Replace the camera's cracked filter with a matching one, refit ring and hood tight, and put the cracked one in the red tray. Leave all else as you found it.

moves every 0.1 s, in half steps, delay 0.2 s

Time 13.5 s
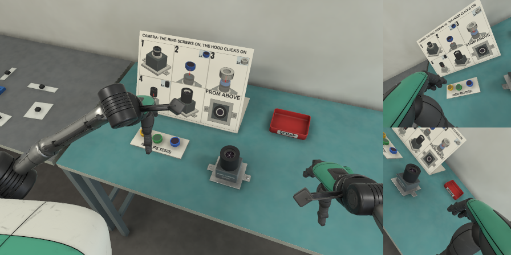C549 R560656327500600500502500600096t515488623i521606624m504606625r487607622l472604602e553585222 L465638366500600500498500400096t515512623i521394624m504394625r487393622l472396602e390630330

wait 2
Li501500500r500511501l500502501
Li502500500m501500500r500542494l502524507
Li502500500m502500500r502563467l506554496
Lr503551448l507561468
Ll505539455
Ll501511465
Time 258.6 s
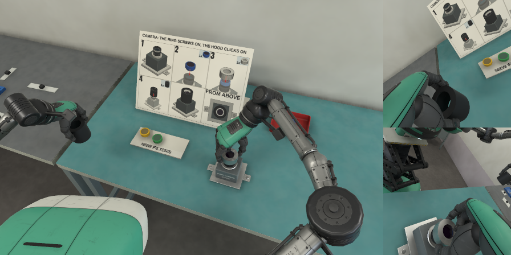C549 R517683374500600500405500469029t515516624i515576625m507543574r490541566l479539559e558636306 L401665393500600500481500402049t515487624i524422625m506423626r490457556l478458551e334649320

Rt501522496i502478495m500500497r500500497l501501497
Rm500500497
Ri503478495m500500497r500500497
Rm500500497r500501497l500500498
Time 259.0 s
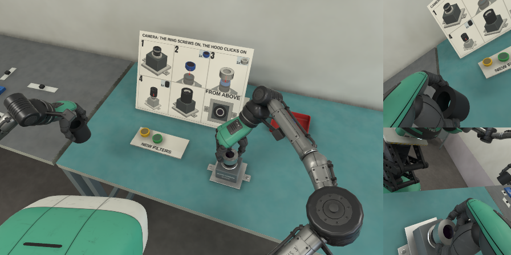C549 R517683374500600500405500468027t515517624i515575625m507544569r490541562l479540555e558636306 L401665393500600500481500402049t515487624i524422625m506423626r490457556l478458551e334649320

hold
Rm500500497r500501497l500500498
R500500500500508500500
R500502500500522500500
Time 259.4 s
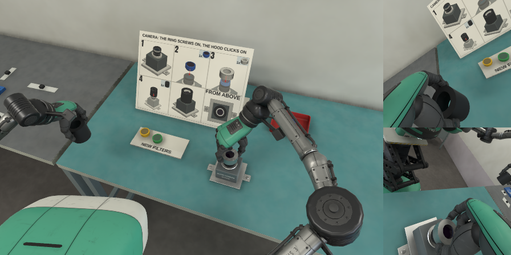C549 R517683374500600500405500469027t515518624i516575625m507544566r490541559l479540553e558636306 L401665393500600500481500402049t515487624i524422625m506423626r490457556l478458551e334649320

R500502500500542500500m500501498r500501499l500501499
R500504500500558500500
R502504500500566500500
R502504500500568500500
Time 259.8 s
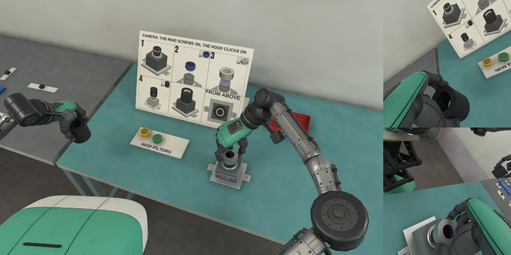C549 R517683374500600500401500488027t515518624i516575625m507544563r490542557l479541551e561637300 L401665393500600500481500402049t515487624i524422625m506423626r490457556l478458551e334649320

R502504500500568500500
R502502500500570500500
R502504500500570500500
R502504500500570500500
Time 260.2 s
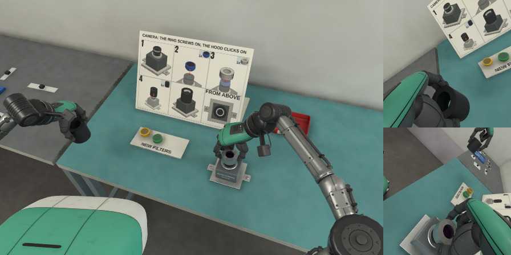C549 R516683374500600500406500534027t514518624i516575625m507545563r490542557l479541551e566641289 L401665393500600500481500402049t515487624i524422625m506423626r490457556l478458551e334649320

R502504500500568500500
R502504500500568500500t503520496r500501499l500501500
R504504500500568500500
R504504498500570498500
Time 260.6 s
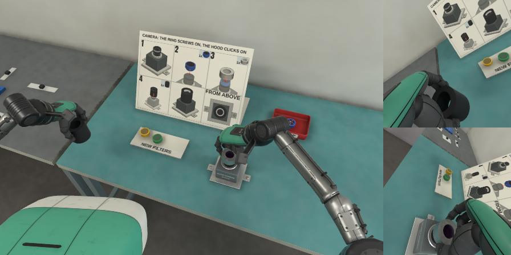C549 R516683375500600500432500573027t514518624i516575625m507545563r490542557l479541551e569645282 L401665393500600500481500402049t515487624i524422625m506423626r490457556l478458551e334649320

R504504498498570498500
R502504498498570498500
R502504498500570498500
R504504498500570498500
